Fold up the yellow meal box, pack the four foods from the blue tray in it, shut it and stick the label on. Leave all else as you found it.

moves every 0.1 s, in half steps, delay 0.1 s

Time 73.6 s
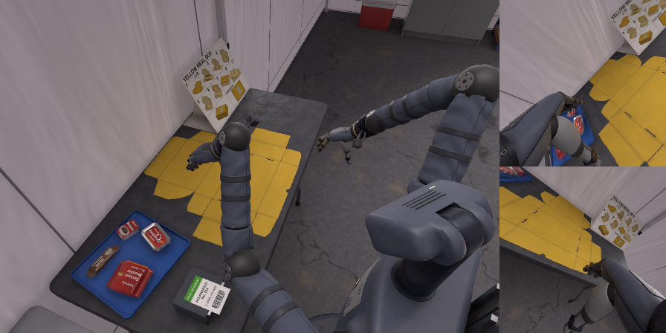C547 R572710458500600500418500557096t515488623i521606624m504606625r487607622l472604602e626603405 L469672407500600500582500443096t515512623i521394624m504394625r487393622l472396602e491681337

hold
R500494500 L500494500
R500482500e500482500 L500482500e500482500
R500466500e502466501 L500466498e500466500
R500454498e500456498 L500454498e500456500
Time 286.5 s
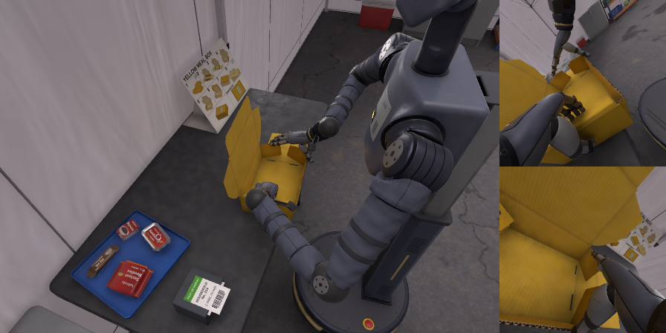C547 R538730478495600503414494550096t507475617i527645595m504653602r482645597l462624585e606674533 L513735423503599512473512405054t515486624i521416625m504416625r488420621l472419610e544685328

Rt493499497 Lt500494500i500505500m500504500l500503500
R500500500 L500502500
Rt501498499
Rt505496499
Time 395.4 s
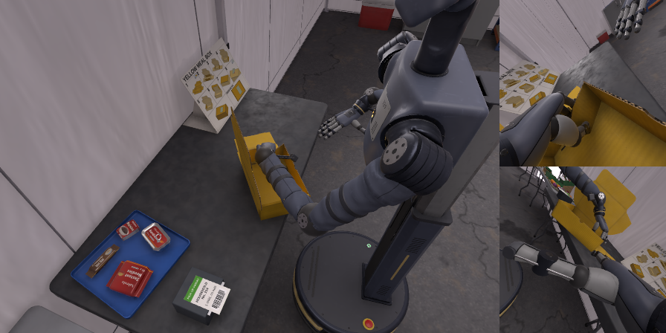C547 R592740514479597490413476457096t623505534i527644597m504653602r482648594l462623585e670674477 L515740480502598521492521402000t518453620i521434625m502449627r488445622l472402605e541690375

Li500508499m502494502l497513504
Lt500491496m502502500l498513503
Lt500492496i500507499m502510498l498513502
Lm501512496l499513501
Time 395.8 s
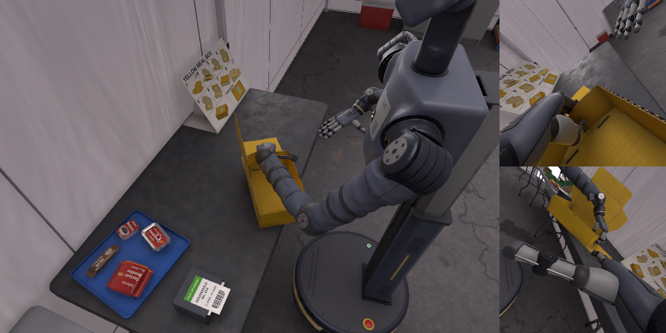C547 R592740514479597490413476457096t623504534i527644597m504653602r482648594l462623585e670674477 L515741480502598521492521403000t516450619i522437625m504439630r488444622l468419611e541690375

Lt501492496m501510496l500513500
Li500506499l502512500
hold
hold
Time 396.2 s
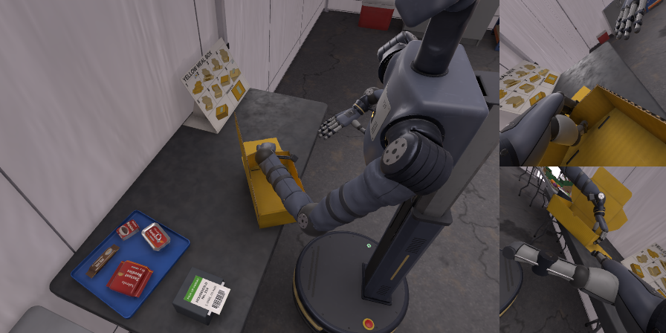C547 R592740514479597490413476457096t623504534i527644597m504653602r482648594l462623585e670674477 L515740480502598521492521403000t516452619i523438626m504441630r488444622l468435611e541690375

hold
Ll505509498
Li500506499
Lr499499500
Li500507499m500509496r499497501l503504499
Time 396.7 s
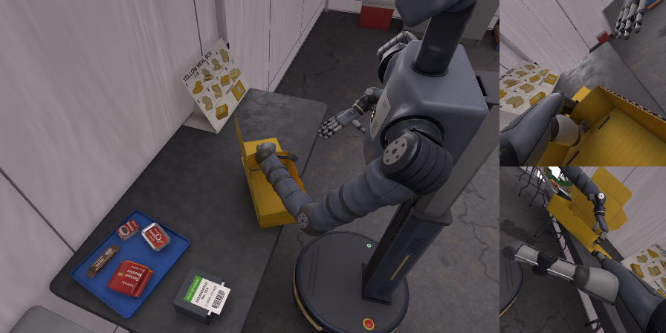C547 R592740514479597490413476457096t623504534i527644597m504653602r482648594l462623585e670674477 L515740480502598521492521403000t516452619i524438626m505441630r488446621l470440610e541690375

Lr498495502l502502499
Lr498493502l503502500
hold
hold
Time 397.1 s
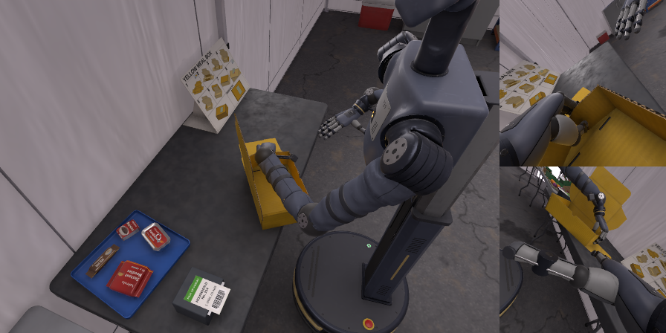C547 R592740514479597490413476457096t623504534i527644597m504653602r482648594l462623585e670674477 L515740480502598521492521403000t516452620i524439627m504441630r487444622l469440610e541690375

hold
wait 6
R482500511500498500500
R462500522500494500500
R444500532500490500500
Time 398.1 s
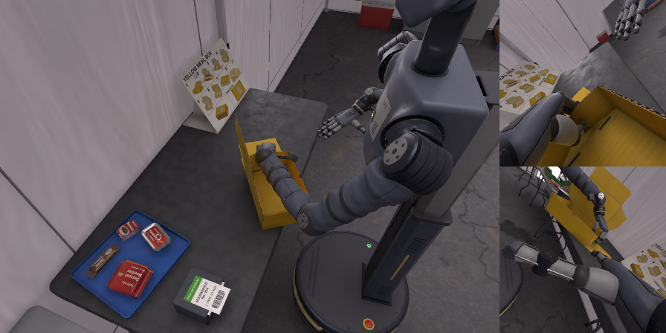C547 R591740515479597490413476457096t623504534i527644597m504653602r482648594l462623585e669674478 L515740480502598521492521403000t516452620i524439627m504441630r486442622l469440611e541690375

R433500537502488500500
R425500539501488498500
R420500536501486498500
R419500529502486500500
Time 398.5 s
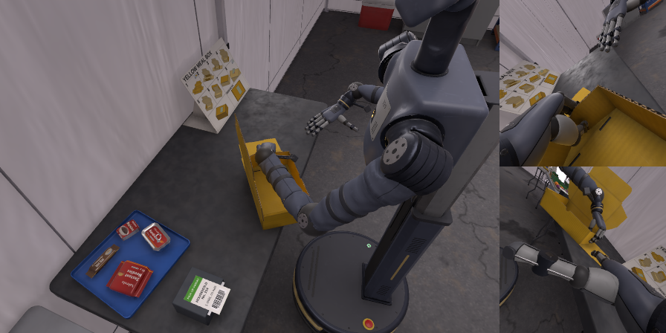C547 R577740523480597488417477449096t623504534i527644597m504653602r482648594l462623585e660680493 L515740480502598521492521403000t516452620i524439627m504441630r486442622l469440611e541690375

R421500524500486500500
R424502519500486500500
R426504516502486500500
R429506512502486500500
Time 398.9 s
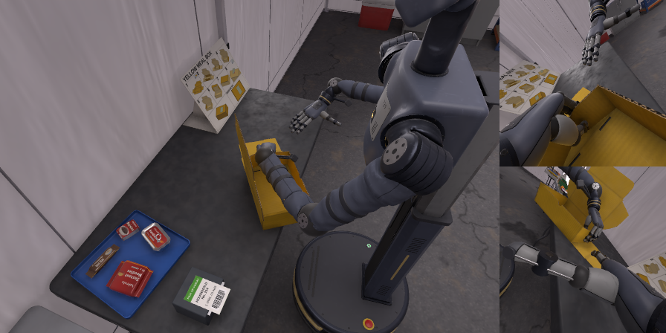C547 R560740528483598486423478440096t623504534i527644596m504653602r482648594l462623585e646684506 L515740480502598521492521403000t516452620i524439627m504441630r486442622l469440611e541690375

R432510507502486500500
R429518497
R428528491500496500500
R443540487
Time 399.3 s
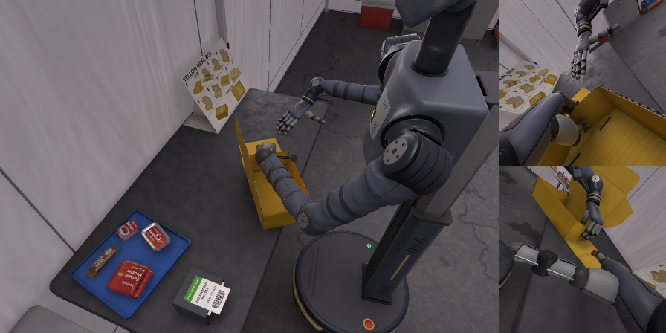C547 R544743530485598486429479433096t623504534i527644596m504653602r482648594l462623585e630686514 L515740480502598521492521403000t516452620i524439627m504441630r486442622l469440611e541690375

R462546489
R482546492
R495538497
R502522500
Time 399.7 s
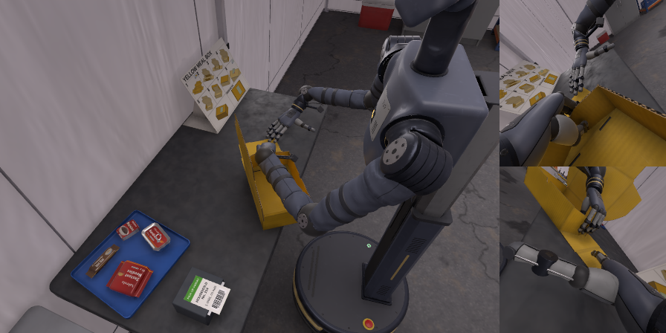C547 R535753528485598485429479433096t623504534i527644596m504653602r482648594l462623585e619689513 L515740480502598521492521403000t516452620i524439627m504441630r486442622l469440611e541690375

hold
R500500500
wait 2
R500502500
R500506500
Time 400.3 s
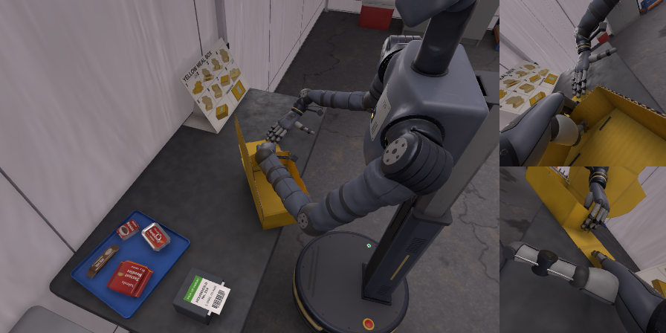C547 R535755528485598486429479433096t623504534i527644596m504653602r482648594l462623585e618690512 L515740480502598521492521403000t516452620i524439627m504441630r486441622l469440611e541690375

R500506500
R500506500m500499501
R504508501500502500500m500498502
R511508501500504500500m500497504
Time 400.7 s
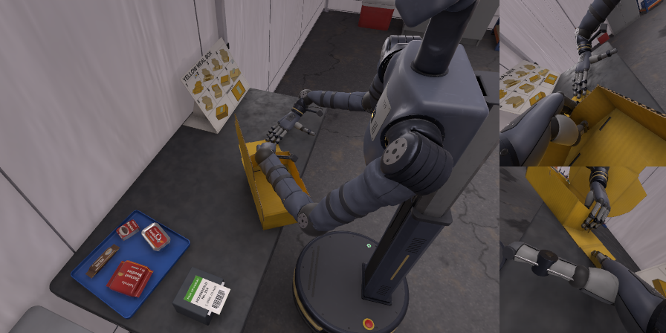C547 R535757528484598485429479433096t623504534i527644596m504654600r482648594l462623585e618690512 L515740480502598521492521403000t516452620i524439627m504441630r486441622l469440611e541690375

R517506502502508500500m500496506
R521504503501508498500i499499502m500496506
R525504502501508498500i499498503m500493509
R526506504501510498500i499497504m501495506
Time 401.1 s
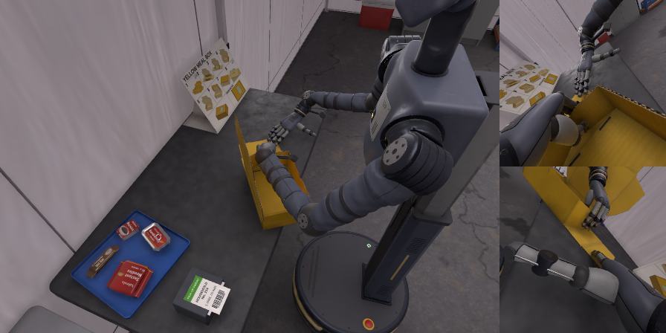C547 R538757528483598486426478437096t623504534i527645596m504656599r482648594l462623585e623690510 L515740480502598521492521403000t516452620i524439627m504441630r486441622l469440611e541690375

R527508501501510498500i500497503m501499502
R529508501501510498500i501500500m502501498
R529506501501510498500i502501498m502503496
R527506500501510498500m502504494
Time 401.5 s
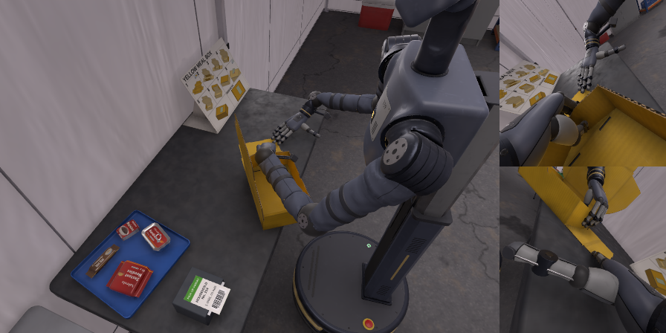C547 R543757529482597487422478442096t623504534i526644597m504657598r482648594l462623585e627690508 L515740480502598521492521403000t516452620i524439627m504442630r486441622l469440611e541690375

R526504498501510498500i501500499m502504494
R526504498501510498500i500499502m501503495r500500499
R526504498500510500500i499498503m499499501r499501498
R524504496500510500500i498496505m498497505r500499501
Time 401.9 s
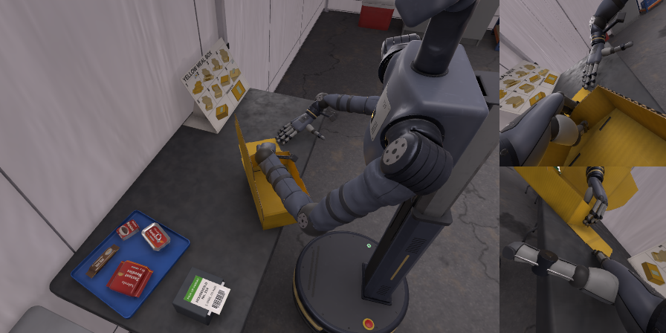C547 R549758528482598489417479449096t623504534i527646594m506661592r482648594l462623585e635690503 L515740480502598521492521403000t516452620i524439627m504441630r486440622l470441611e541690375

R522504497501508498500r500496505 Lr502505499
R521504495501508498500r501496505 Lr503509498
R519506495500506500500i501494506m499499501r501497504
R516508496500504498500i502494507m499499502r501495506 Lr501503499l502502499
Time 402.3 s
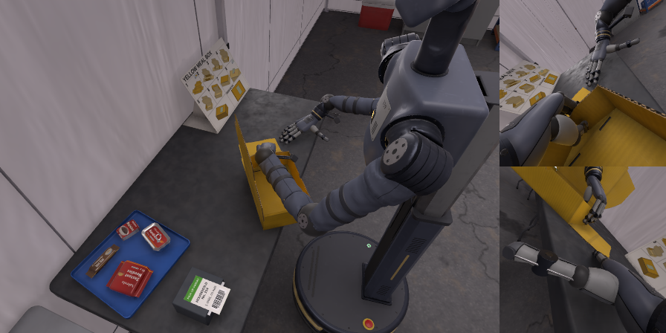C547 R553758527481598490414478454096t623504534i525645595m504658596r482647595l462623585e639690501 L515740480502598521492521403000t516452620i524439627m504442630r488443622l472442610e541690375

R508506500501502498500i504493508m499498503r501493507 Lr500498501
Ri505491509m500495505r501493508 Lr500496501
R504508499i505492508m501496505r501493508
Rm501497503r500493507
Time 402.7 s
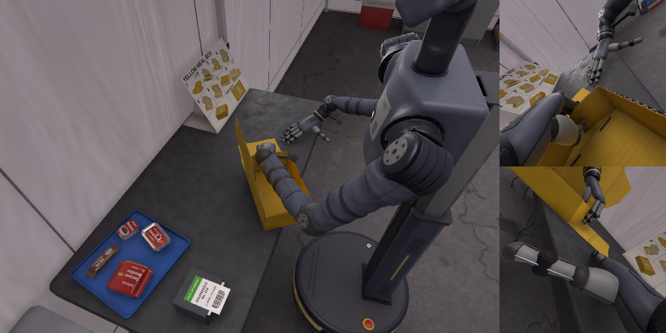C547 R554758527479597491413477457096t623504534i527644597m504656599r483645597l462623585e640690499 L515740480502598521492521403000t516452620i524439627m504441630r489444622l474444609e541690375

Ri503494506m502494507r499494506
R502498500500500500500i502495505m501493507r499496503
R510490498501498496500i500496504m501492508r498497503
R519480495502498491500i497499501m501493507r498500499
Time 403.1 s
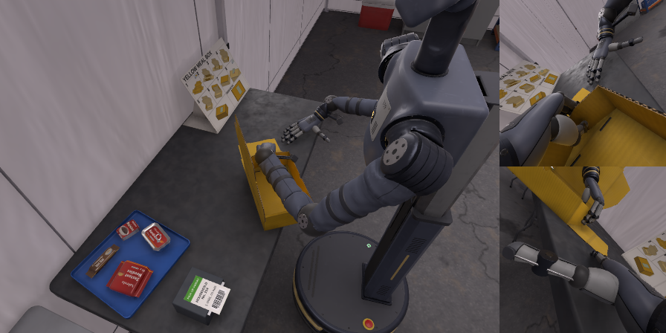C547 R554757527478597490413475457096t623504534i530640601m505651604r482641601l462623585e642689499 L515740480502598521492521403000t516452620i524439627m504441630r489442622l474444609e541690375

R527470491i495504496m500497503r499504496
R529464484501496498500i497505495m500501500r501504496
R532472469500494500500i500503496m499505495
R536484456498492500500i501501499m499505495
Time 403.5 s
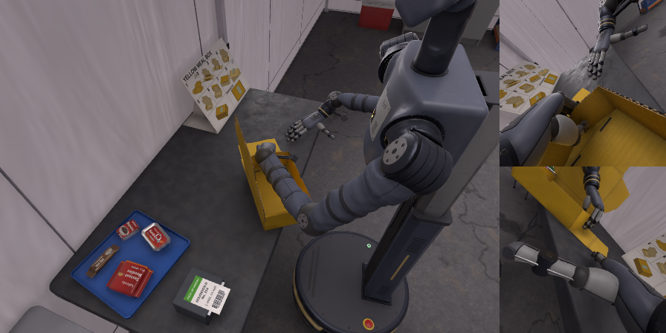C547 R560752525481598491413479456096t623504534i525643598m505648608r481644598l462623585e648686498 L515740480502598521492521403000t516452620i524439627m504441630r489442622l474444609e541690375

R539492441498490500500i501500500
R542494428500490500500m500502498
R540494420500490500500
R536494415498490500500
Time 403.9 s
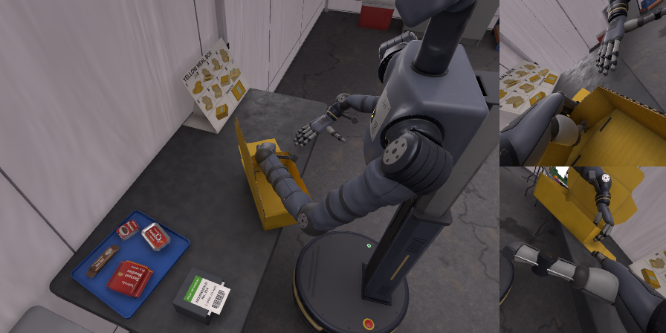C547 R569749510482598489417479449096t623504534i526643597m504653602r482645597l462623585e659682489 L515740480502598521492521403000t516452620i524439627m504441630r489442622l474444609e541690375

R532496412498490500500
R527498411498490500500
R519498413498488500500
R512498415498488500500
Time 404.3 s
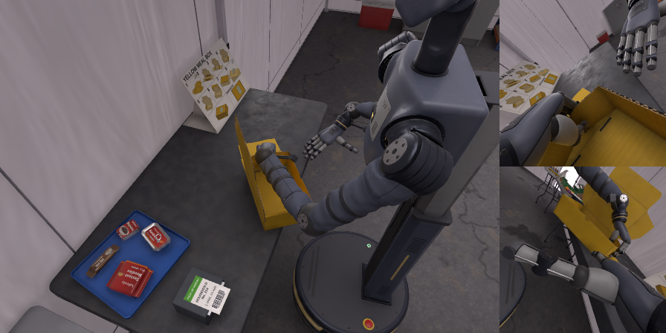C547 R575748493482598487420478444096t623504534i526643597m504653602r482645597l462623585e665678481 L515740480502598521492521403000t516452620i524439627m504441630r489442622l474444609e541690375

R499498422498490500500e509494479
R487502431498492500500e502498500
R472504447e488510503
R462506464500500500500
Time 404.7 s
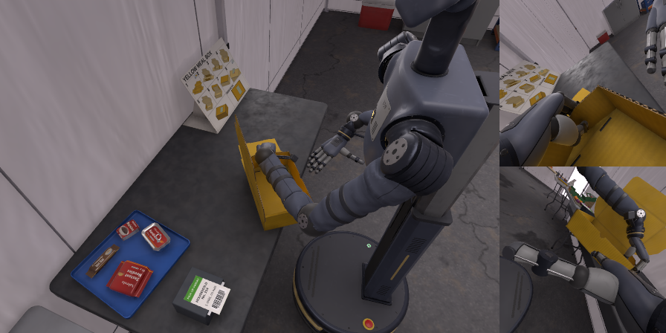C547 R575748476483597485425477438096t623504534i526643597m505653602r482645597l462623585e667677477 L515740480502598521492521403000t516452620i524439627m504441630r489442622l474444609e541690375

R459508477500502500500
R464508486500504500500e477520508
R477504491500506500500e489508515
R488500493500506500500e499500511
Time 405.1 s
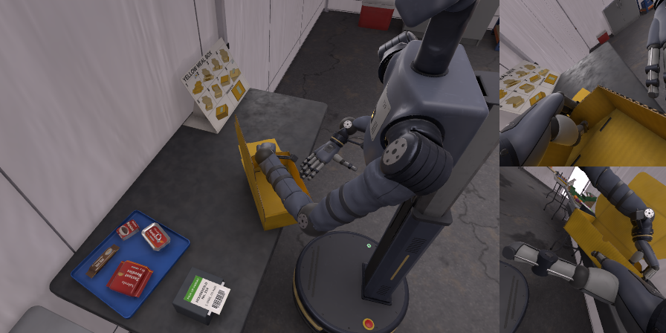C547 R566749470483597485424478439096t623504534i526643597m505653602r482645597l462623585e662681476 L515740480502598521492521403000t516452620i524439627m504441630r489442622l474444609e541690375

R489498490500508500500e500500502
R488498486500510500500e501500496
R486500487500512500500e501500489
R486500485500512500500m498501499e500500485
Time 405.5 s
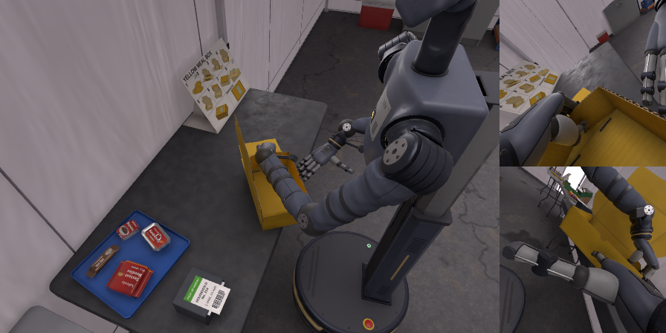C547 R563749467482598487420478445096t623504534i526643597m506653603r483645597l462623585e662681477 L515740480502598521492521403000t516452620i524440627m504441630r489442622l474444609e541690375

R488500486500514500500m497501498r499500500e502500483
R491500488500514500500m496502496r498500500e504498483
R493500487500514500500m495503495e503498481
R491500488500514500500r498501499e501500479
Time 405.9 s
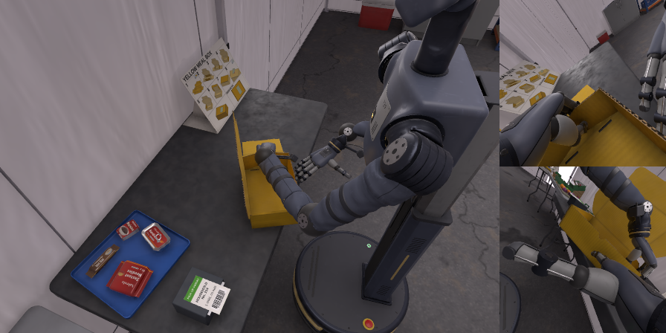C547 R561750464481597488415478453096t623504534i526643597m504653601r482645598l462623585e663681473 L515740480502598521492521403000t515452620i524440627m504440630r489442622l474444609e541690375

R488500486500514500500r500501500e499502478
R487500489500514500500m499499503r501500500e498502476
R487500489500514500500m502496506e497502472
R489500488500512500500m504496506e497502470
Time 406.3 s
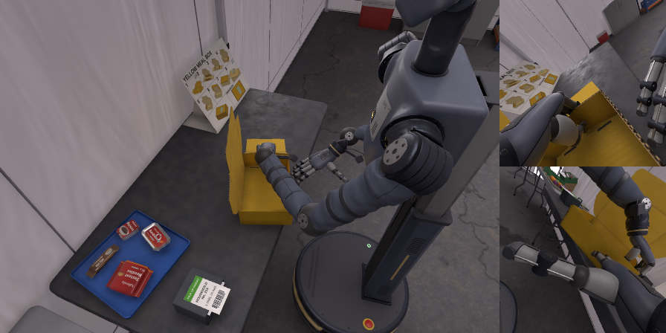C547 R559750462480597490410478462096t623504534i526643597m503655600r482645597l462623585e662681468 L515740480502598521492521403000t515452620i524441626m504440630r489442622l474444609e541690375

R489502488502514500500m504494506e496502468
R489502490502514500500m501499500r499501499e495500470
R489500490500512500500m499502497r497501498e495500470
R490500492500512498500r495502497e493502473
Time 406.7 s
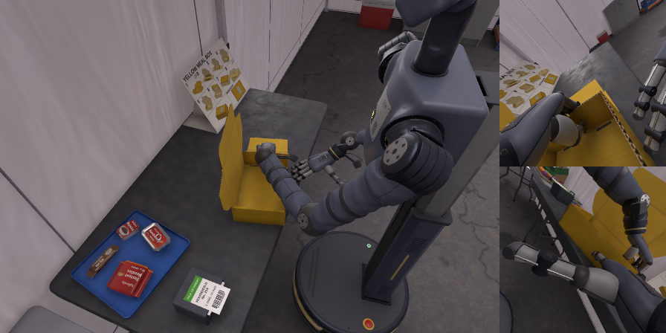C547 R557750460479597493407477470096t623504534i526643597m506649607r484644598l462623585e662681463 L515740480502598521492521403000t515452620i524441626m504439630r489442622l474444609e541690375

R490502494500510498500r493503496e493502479 Li500505499l501502500
R491500498500506500500m499501499r491503496e495502487 Li500506499l501503499
R494500500r492502497e496502493 Ll502505498
Rr496501498e499502496 Ll502505498
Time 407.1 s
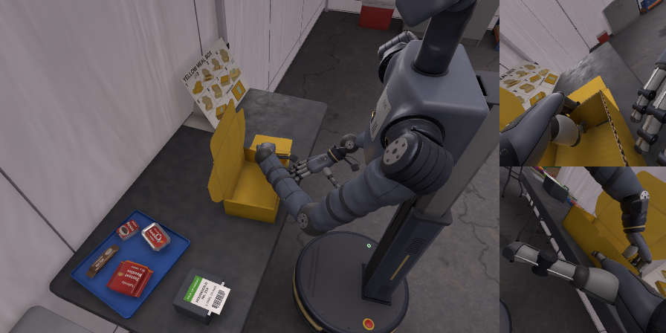C547 R555750458478597494406477476096t623504534i526643597m505653602r479646596l462623585e661682459 L515740480502598521492521403000t515452620i525441627m504440630r489442622l475446609e541690375

Rr500501499 Ll502505498
Rr504500501
Rr508500501
Rr510499502
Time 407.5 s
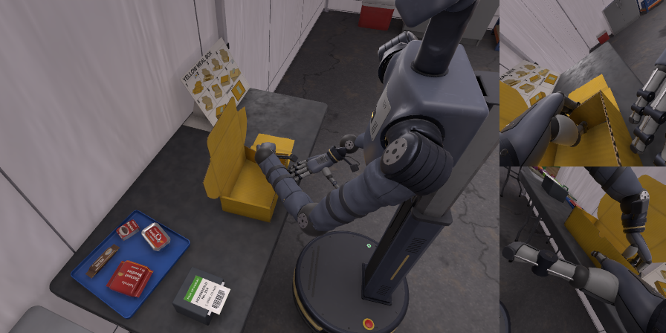C547 R554750458478597494406477476096t623504534i526643597m504653602r479646597l462623585e661682459 L515740480502598521492521403000t515452620i525442627m504440630r489442622l477450607e541690375

Rr504499501 Ll497490503
Rr498500500 Ll499489503
Rr495501499 Li499506499l499488503
Rr496500499 Ll499490501
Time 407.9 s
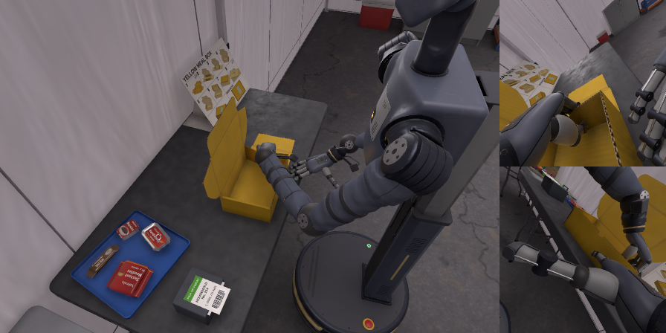C547 R554750458478597494406477476096t623504534i526643597m504653602r486645598l462623585e660682459 L515740480502598521492521403000t515452620i525442627m504440630r489442622l475443609e541690375

Rr498500499
Rr499500500 Ll499497500
hold
Rr500499501
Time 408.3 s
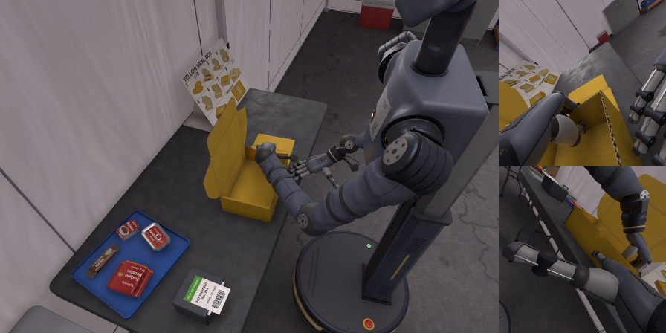C547 R554750458478597494406478476096t623504534i526643597m504653602r482645597l462623585e661682459 L515740480502598521492521403000t515452620i526442627m504440630r489442622l474434610e541690375

hold
hold
R518496498e518488516
R535494500e534476537
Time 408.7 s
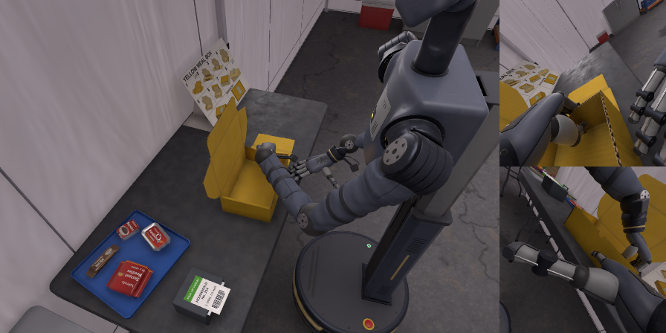C547 R555750458478597494406477476096t623504534i526643597m504653602r482644598l462623585e662681460 L515740480502598521492521403000t515453620i526442627m504440630r489442622l474434610e541690375

R539496517e535474559
R536500536e528476578
R532504556e521474592
R530506569500500502500
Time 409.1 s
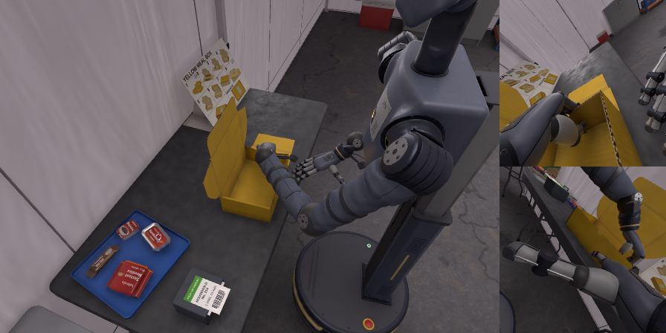C547 R563749463478597494406477476096t623504534i526643597m504653602r482644598l462623585e669675476 L515740480502598521492521403000t515453620i526442627m504440630r489442622l474434610e541690375

R530506577 L500500498502500500500
R530506579 L500496498506500499500
R528508578498498500500 L500492498506500499500
R523508577498496500500 L500488498506500499500
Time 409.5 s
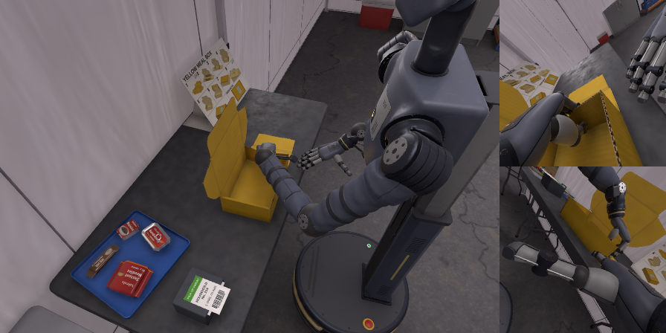C547 R570750480477597494406476476096t623504534i526643597m504653602r482644598l462623585e669666502 L515740480502597523492523403000t515453620i526442627m504440630r489442622l474434610e541690374

R517512578500494500500 L499484496506500499500
R513514577502494500500 L499482496508500498500
R506514575502494500500 L499480496508500498500
R505512569500494500500 L499480496506500499500
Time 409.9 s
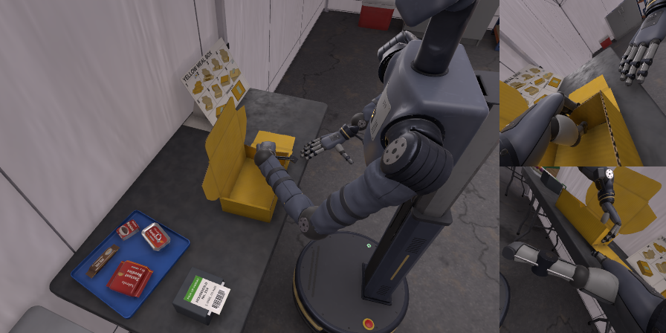C547 R574753497477597493407476472096t623504534i526643597m504653602r482644598l462623585e654652531 L515736480504596528492528404000t515453620i526442627m504440630r489442622l474434610e541691372

R502510557500496500500 L497486497
R502508543
R501504522500498500500
hold
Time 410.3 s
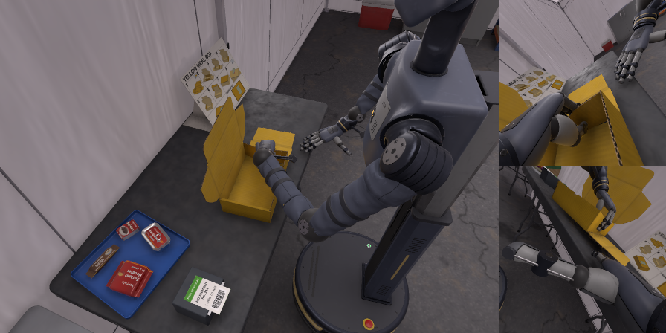C547 R574755508477597492408476470096t623504534i526643597m504653602r482644598l462623585e644647540 L514734479504596529492530405000t515453620i526442627m504440630r489442622l474434610e541691371

hold
hold
hold
R484500502
